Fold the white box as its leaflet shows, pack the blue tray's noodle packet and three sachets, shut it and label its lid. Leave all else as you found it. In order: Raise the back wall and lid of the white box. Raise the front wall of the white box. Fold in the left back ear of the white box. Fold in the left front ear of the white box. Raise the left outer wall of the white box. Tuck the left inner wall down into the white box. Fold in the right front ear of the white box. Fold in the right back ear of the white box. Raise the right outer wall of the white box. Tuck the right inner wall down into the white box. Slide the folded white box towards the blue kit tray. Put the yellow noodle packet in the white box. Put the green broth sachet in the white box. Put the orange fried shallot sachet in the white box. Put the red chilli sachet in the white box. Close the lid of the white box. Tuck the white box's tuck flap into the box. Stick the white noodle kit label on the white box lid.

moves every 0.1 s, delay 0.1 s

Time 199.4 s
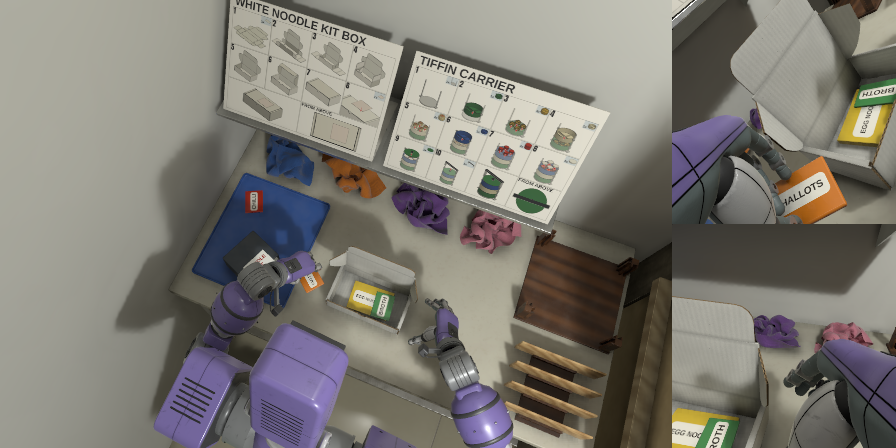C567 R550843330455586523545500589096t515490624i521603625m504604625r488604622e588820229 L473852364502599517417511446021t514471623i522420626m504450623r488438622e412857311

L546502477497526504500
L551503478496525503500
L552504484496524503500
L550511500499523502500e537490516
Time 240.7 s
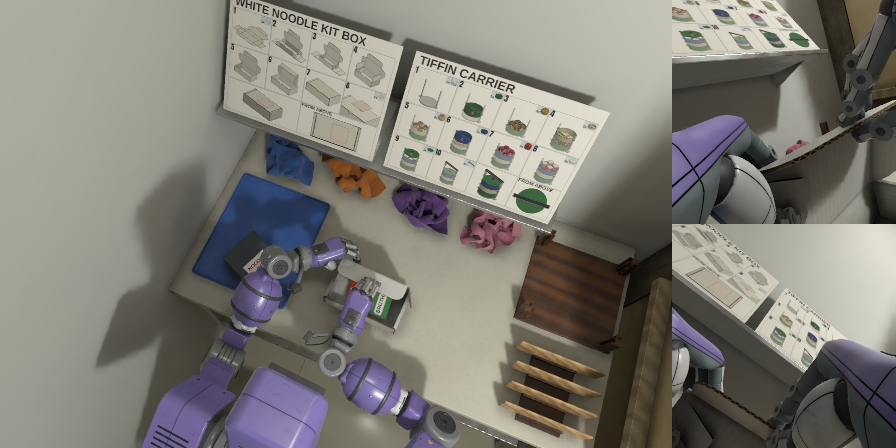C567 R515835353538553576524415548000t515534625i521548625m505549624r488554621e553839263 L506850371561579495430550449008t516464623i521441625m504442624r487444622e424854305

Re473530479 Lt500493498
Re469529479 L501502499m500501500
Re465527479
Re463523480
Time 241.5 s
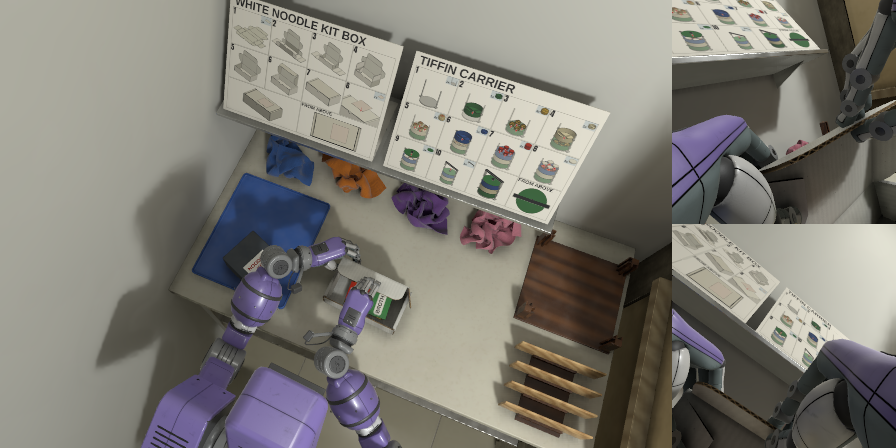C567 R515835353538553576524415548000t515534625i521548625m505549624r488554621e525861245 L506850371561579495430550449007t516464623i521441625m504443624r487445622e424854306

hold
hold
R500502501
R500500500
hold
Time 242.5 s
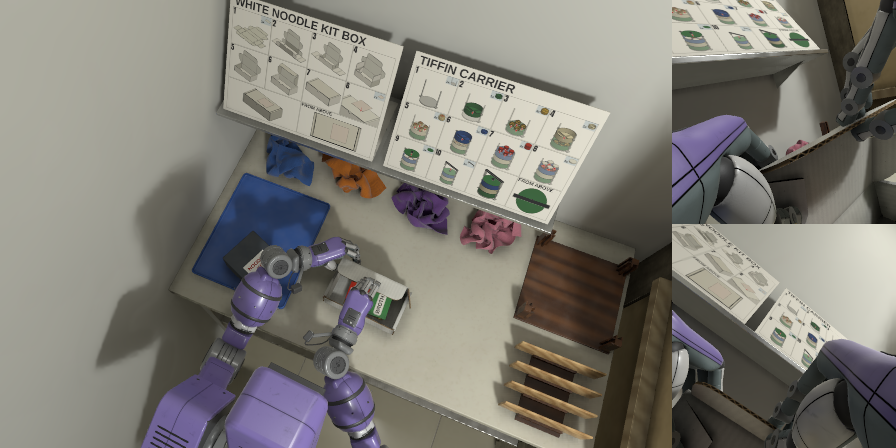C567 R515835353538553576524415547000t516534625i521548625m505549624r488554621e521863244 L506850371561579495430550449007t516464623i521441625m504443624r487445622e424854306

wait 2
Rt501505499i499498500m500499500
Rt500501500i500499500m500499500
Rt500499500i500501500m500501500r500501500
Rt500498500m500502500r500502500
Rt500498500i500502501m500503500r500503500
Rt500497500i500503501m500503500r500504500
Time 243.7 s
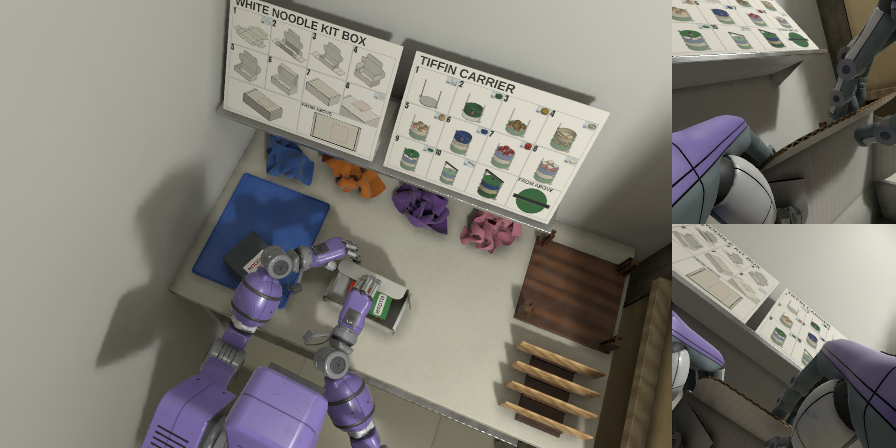C567 R515835353538553576524415548017t515527625i521560626m505559624r488563621e521863244 L506850371561579494430550449007t516464623i521441625m504443624r487445622e424854305

Rt500493500i500508500m499511500r500510500
Rt500499500
hold
hold
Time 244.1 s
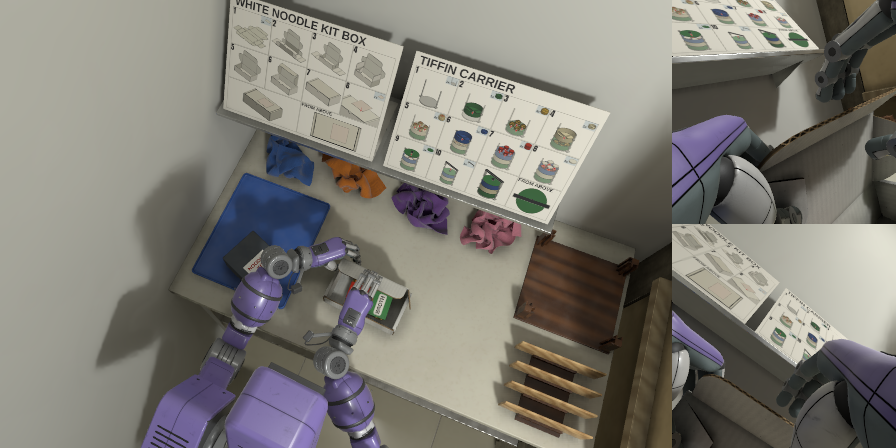C567 R515835353538553576524415548045t515516624i521577625m504575625r488576621e521863244 L506850371561579494430550449007t516464623i521441625m504443624r487445622e424854305

hold
hold
R501500493498498501500e510500495
R503501477494492504500e525499483
R510500470490486507500e540496478
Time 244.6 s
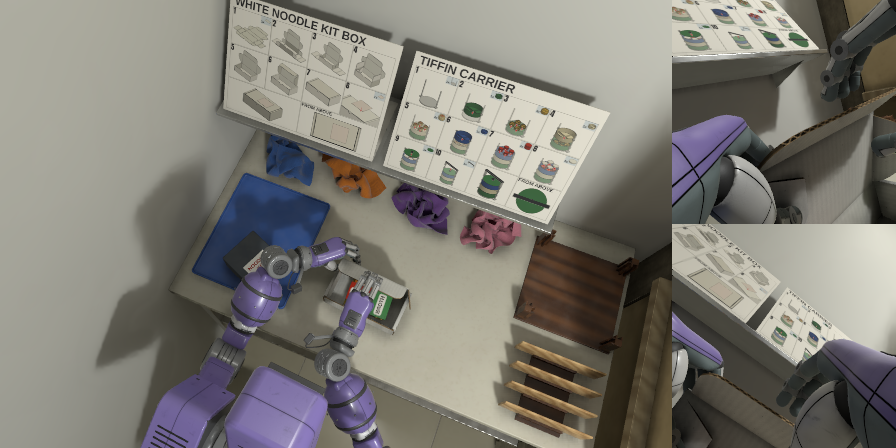C567 R515835351535555575523417550044t515517624i521577625m504576625r488577621e523863243 L506850371561579494430550449007t516464623i521441625m504443624r487445622e424854305

R522498477486481508500e559485483
R530496488485479508500e570471490
R533496491484479509500e574459490
R533496491484479510500
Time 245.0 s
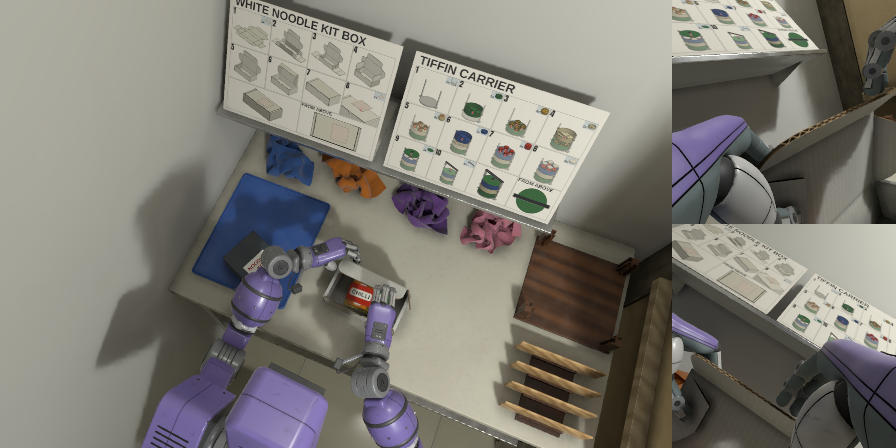C567 R524835342508573568515431571044t515517624i521577625m504576625r488577621e547856236 L506850371561579494430550449007t516464623i521441625m504443624r487445622e424854305

R533495491484479510500 Lt498493498i499509497m500501500r500501500
R533496492485479509500
R535502497489479507500
R537508502493480506500e522465492
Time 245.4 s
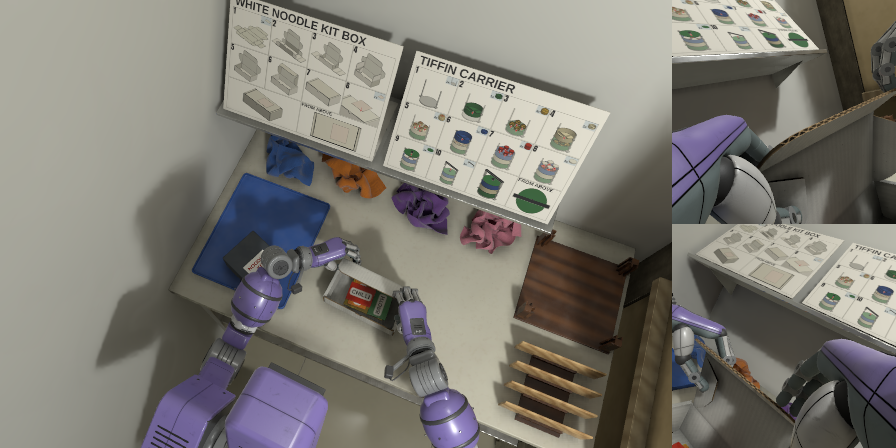C567 R536834337479586547496451587044t515517624i521577625m504576625r488577621e574833230 L506850371561579494430550449006t516464623i520441625m504444624r487446622e424854305

R538515509499482504500i500499500e508486500
R536522516506484502500e496506511
R535527520509484501500
R535528521510484500500
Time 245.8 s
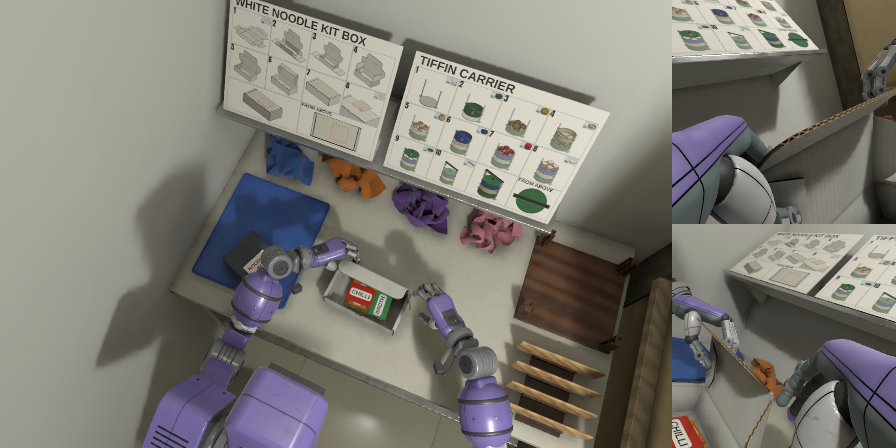C567 R552842342464584541475449582044t515517624i521576625m504576625r488577621e578826230 L506850371561579494430550449006t516464623i520441625m504444624r487446622e424854305

R527525519510485499500
R505514514506492499500
R487504509502498499500
R481501507
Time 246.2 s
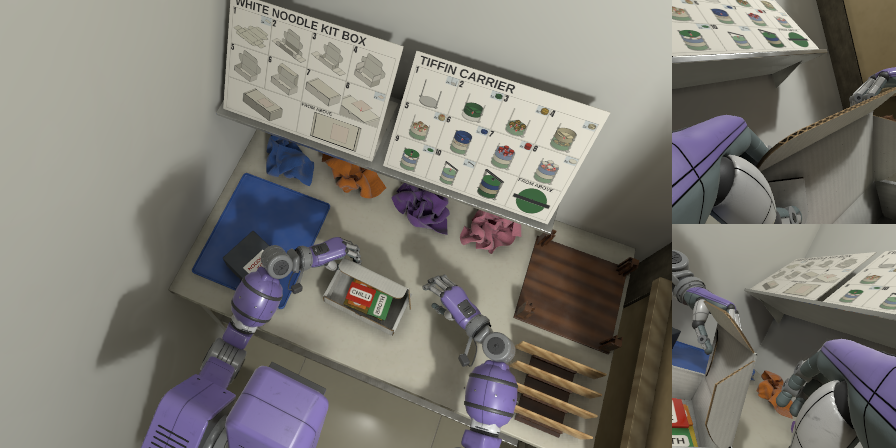C567 R558850349456579543462440571044t515517624i521576625m504576625r488577621e571833243 L506850371561579494430550449006t516464623i520441625m504444624r487446622e424854305

R482501506
R490501504
hold
R500500500
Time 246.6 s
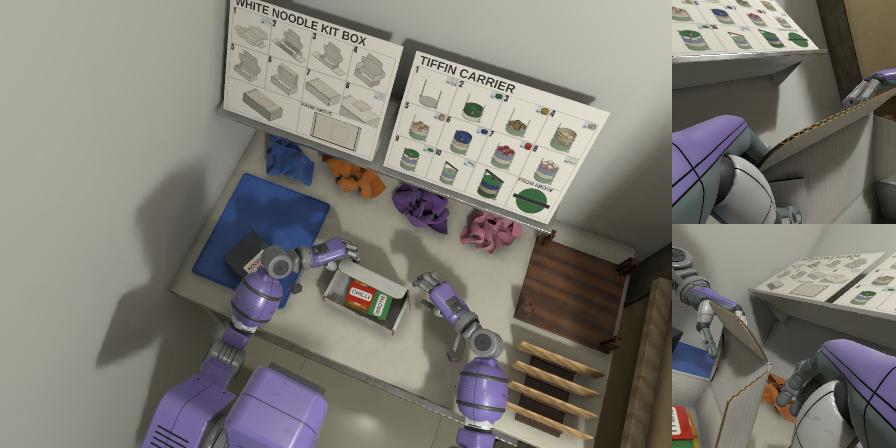C567 R552850351457579543462441571044t515517624i521576625m504576625r488577621e570834244 L506850371561579494430550449006t516464623i520441625m504444624r487446622e424854305

hold
R498500499499502501500
R493501497498506502500
R488502496497509504500 Lt498493498i500510497
R485502496497509504500
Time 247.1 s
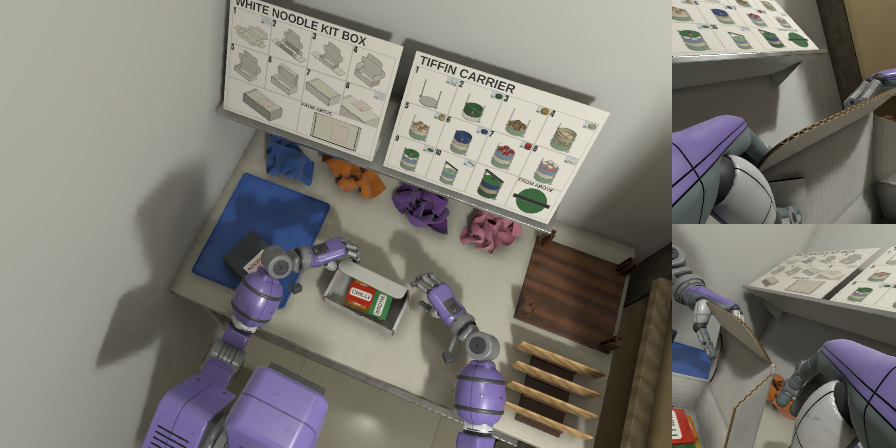C567 R551850351457579544466441573044t515517624i521576625m504576625r488577621e570835242 L506850371561579494430550449006t516464623i520441625m504444624r487446622e424854305

R485501498497508503500
R486501500497507504500e505496493
R487502502496508505500e504495496
R487502504496508505500
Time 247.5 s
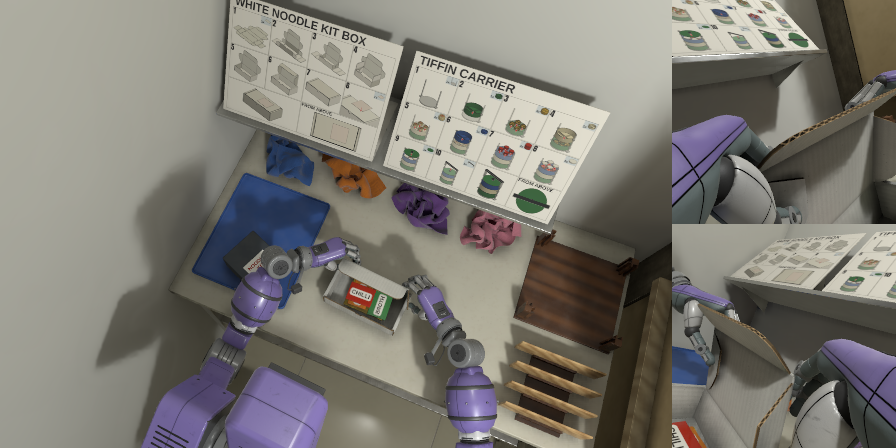C567 R544851350458579545481444580044t515517624i521576625m504576625r488577621e572834237 L506850371561579494430550449006t516464623i521442625m504444624r487446622e424854305

R485501505497506504500
R485500507500501500500
R488499507502497498500
R494500505501497499500
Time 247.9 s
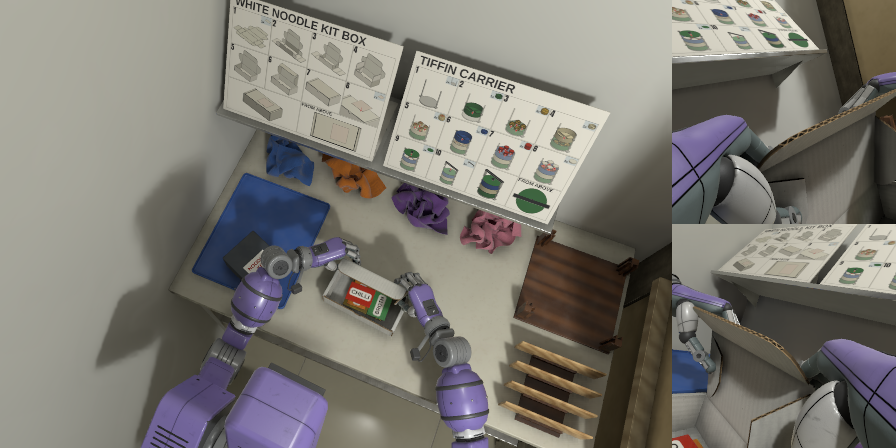C567 R538851352459579546487445583045t514517624i521576625m504576625r488577621e572834238 L506850371561579494430550449006t516464623i521442625m504444624r487446622e424853305

hold
R499500500
Rt502502500
hold
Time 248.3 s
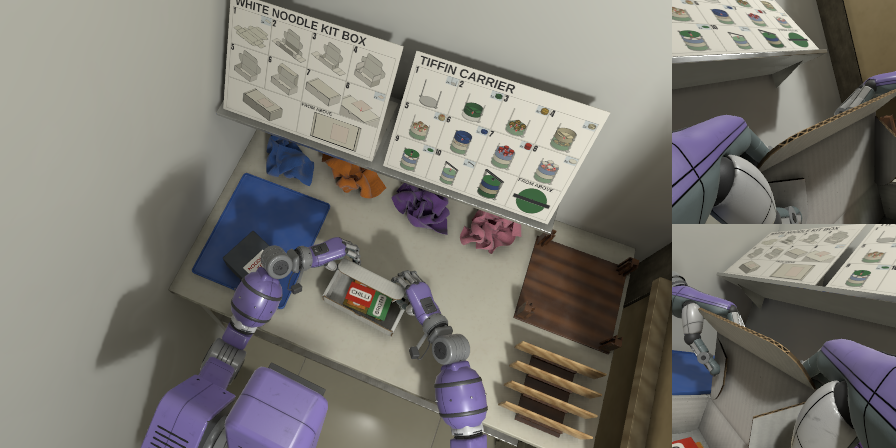C567 R537851353458579545485445582045t514516624i521576625m504576625r488577621e571834239 L506850371561579494430550449006t516464623i521442625m504444624r487446622e424853305

R499501501500502501500t502501500i500496500m500497500r500497500
R498501501497507503500t501500500i500491500m500491500r500491500
R497500502495511505500i500489500m500489500r500489500
R498498503495511506500i500501500m500489500r500489500
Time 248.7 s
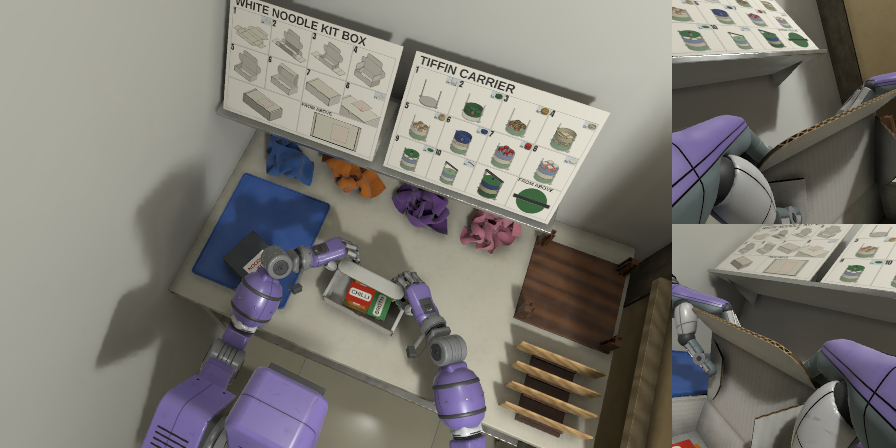C567 R537851353459579545492447585040t514516624i521572625m504570625r488572621e571834239 L506850371561579494430550449006t516464623i521442625m504444624r487446622e424853305

R500498504497508504500m500489500r500489500
R501499504499503502500t502507499i500498499m500502500r500497500
R501499503500500500500t502510499i499493499
Rt502511499i499491499m500505500
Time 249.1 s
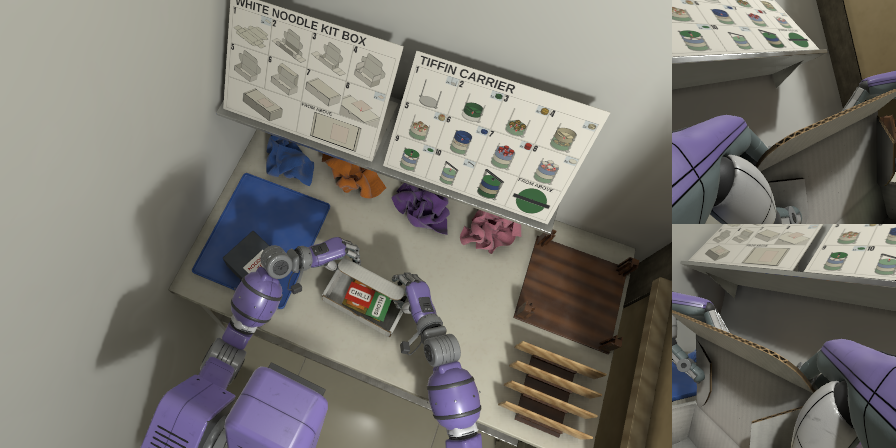C567 R536851354459579546502450587036t514516624i521570625m504563625r488561621e570836239 L506850371561579494430550449006t516464623i521442625m504444624r487446622e424853305

R500499501r500499500
Rt501508499i500497500m500498500
Rt501508499i500497500m500497500r500497500
Ri500496500
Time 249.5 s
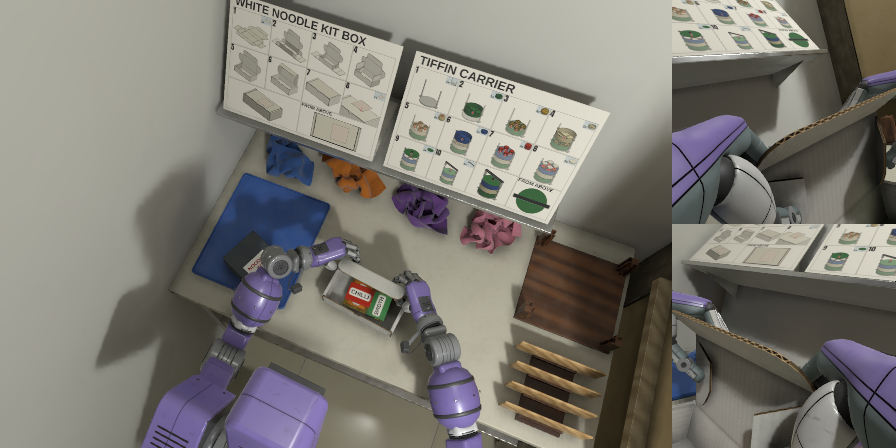C567 R536851354459579546501450587029t515521624i520564624m504565625r488562621e570836239 L506850371561579495430550449006t516464623i521442625m504444624r487446622e424853305

Rt500505500r500498500
Rt500505500m500498500r500498500
Rt500505499i500496499r500497500
Rt500507499i500495499m500497500
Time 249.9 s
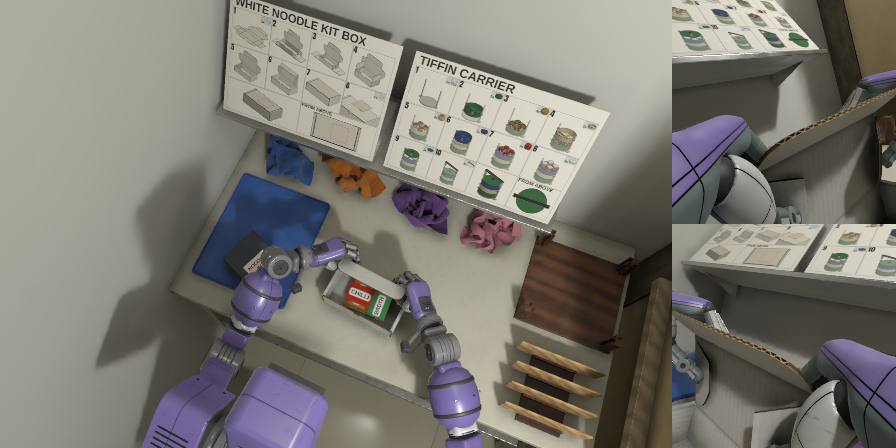C567 R536850355459579546502450587024t515523624i520562625m504563625r488559621e570836239 L506850371561579494430550449006t516464623i521442625m504444624r487446622e424853305

R499500502
Rt500507499i500494499m500498499r500498500
R499501501500499500500t500507499m500498499 Lt497493498i500511496m500501500r500501500
Rt501507499i500495499m500498500r500498500
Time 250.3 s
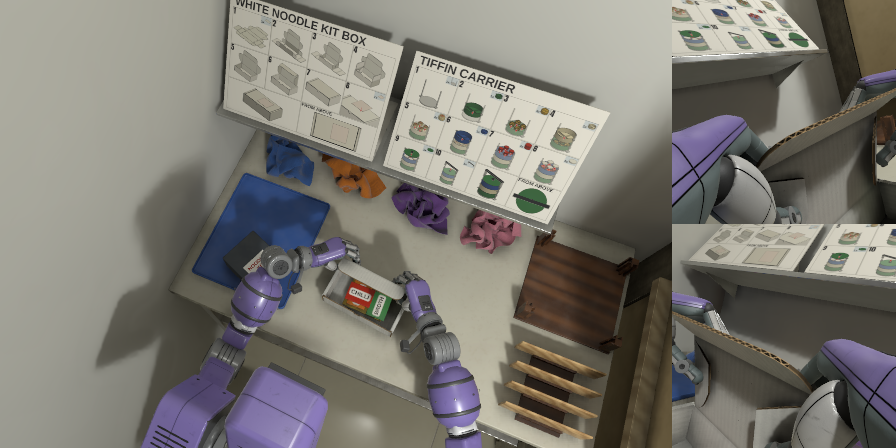C567 R536850355459579546502450587019t515526624i520560625m504560624r488556621e570836240 L506850371561579494430550449006t516464623i521442625m504444624r487446622e424853305

hold
Rt501506499i500495499m500498500r500498500
Rt500506499i500494499m500498500r500498500
Rt500506499m500498500r500498500
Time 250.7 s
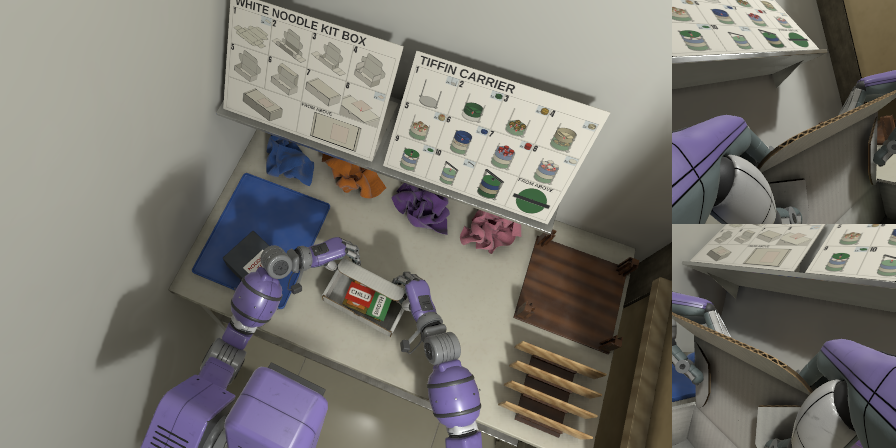C567 R536850355459579546501450587015t515529624i521559625m504558625r488554621e570836240 L506850371561579494430550449006t516465623i521442625m504445624r487447622e424853305

Rt500507499i500493499m500498500r500498500
Rt501508498i500493498m500498499
Rt501509497i500491497m500498499
Rt501509497
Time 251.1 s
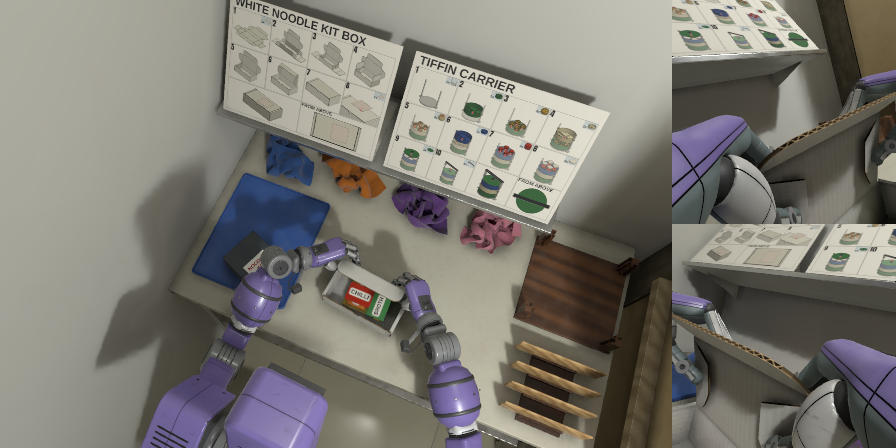C567 R536850355459579546501450587009t515532624i521556625m504555624r488552621e570836240 L506850371561579494430550449006t516465623i521443625m504445624r487447622e424854305

Rt500507498 Lt498492498i499508497
R500500497499503501500t500503500i500497499 L500501499498499500500t499497499i500503499
R500500493499506502500t500499500i500501500m500501500 L499501497497498500500t500501500i500499500
R500500493501502500500t500498500i500501500m500502500r500502500 L497501496500502499500m500499500r500499500
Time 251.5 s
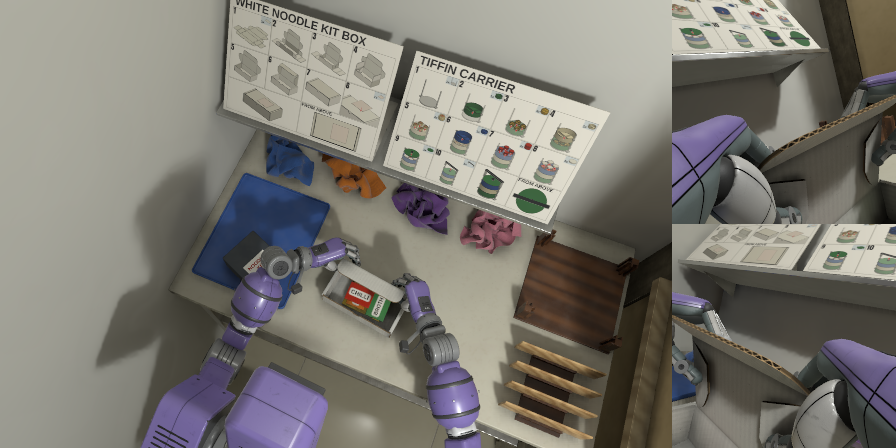C567 R536850354459579546504451587008t515532624i521557625m504554624r488552621e569836239 L506850370561579493431549447006t516465624i521442625m504445624r487447622e424854305

R500500494503494496500t500498500i500502500m500503500r500503500 L496501496505507499500t500503500i500499500m500497500r500497500
R501500495505488493500t499498500i500501500m500504501r500504500 L496501498509512499500t500503500i500499499m500496500r500496500
R502501495507486492500t499496500i500503499m500506500r500505500 L495501500511514499500t499505500i500497499m500494500r500494500
R506501494505491494500t498489500i499512499m500514501r500511500e510487496 L492502502507510499500t499511500i500491499m500488501r500489500
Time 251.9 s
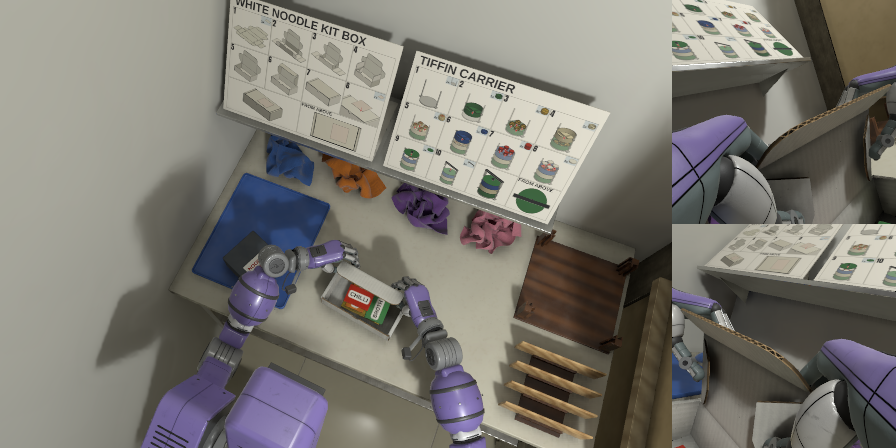C567 R536851351460579547492446584017t516528624i521562626m504558624r488555621e572834237 L505850369561579493426554461015t517469624i522437625m504442623r487444622e422853306

R511501493t498482500i499518498m500518501r500522500 L489502504t498518500i499484500m500483502r500484500
R513500495500498500500t499481499i499519498m500516501 L489500507500502500500t498520499i499483499m500484501r500481500
R512499497499496500500t500491500i500510499r500512500 L491498509500504501500t499511500i499489500m500490501
R512497501496494500500t500501500i501500501r500505500 L494497512498506503500t500501500i500498500
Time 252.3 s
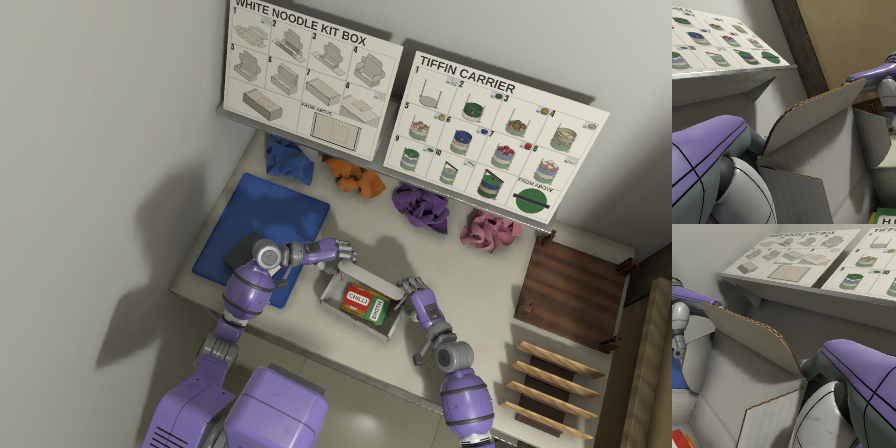C567 R541851349460579546485444581054t515510624i520581624m504576625r488576621e575830235 L500851371561579491423556469051t515488624i521420625m504424625r487425622e420851308

R514496505494492502500t500506501 L496497514495508505500t501496501i500503501
R513496507493491503500 L499496515494508505500t501496501
R513497507493491503500i500498500 L500496515494508504500
R519495501495495502500 L492496515496506503500
